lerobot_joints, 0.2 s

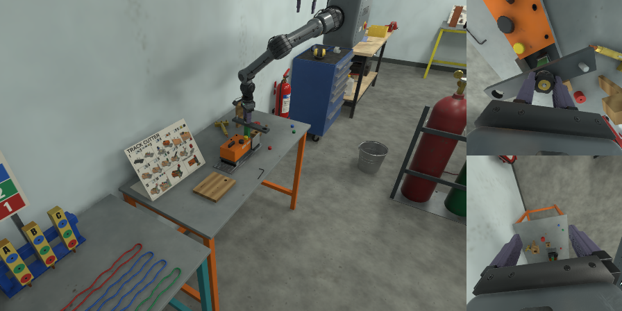R joints -14 141 48 129 -68 51 78, 340 -218 728, 0 0 -100, -100 0 0, 94. L joints 59 71 -101 87 -49 -7 -22, 363 503 216, 0 0 -100, 81 -59 0, 36. Torso joints 782. Base. Camera -467 1916 1079, 45 -68 -57, -84 -55 -1
{"right_j1.pos": -13.7, "right_j2.pos": 141.0, "right_j3.pos": 48.2, "right_j4.pos": 128.8, "right_j5.pos": -67.6, "right_j6.pos": 50.6, "right_j7.pos": 78.4, "right_grip.pos": 100, "left_j1.pos": 59.3, "left_j2.pos": 71.3, "left_j3.pos": -101.0, "left_j4.pos": 86.7, "left_j5.pos": -49.2, "left_j6.pos": -7.1, "left_j7.pos": -22.2, "left_grip.pos": 38, "t1.pos": 782.0, "forward.pos": 0.0, "left.pos": 0.0, "turn_left.pos": 0.0}

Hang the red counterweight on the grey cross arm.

{"right_j1.pos": -13.7, "right_j2.pos": 141.0, "right_j3.pos": 48.2, "right_j4.pos": 128.8, "right_j5.pos": -67.6, "right_j6.pos": 50.6, "right_j7.pos": 78.4, "right_grip.pos": 100, "left_j1.pos": 60.9, "left_j2.pos": 71.5, "left_j3.pos": -103.2, "left_j4.pos": 87.4, "left_j5.pos": -48.4, "left_j6.pos": -7.3, "left_j7.pos": -47.7, "left_grip.pos": 34, "t1.pos": 782.0, "forward.pos": 0.2, "left.pos": -0.1, "turn_left.pos": 0.0}
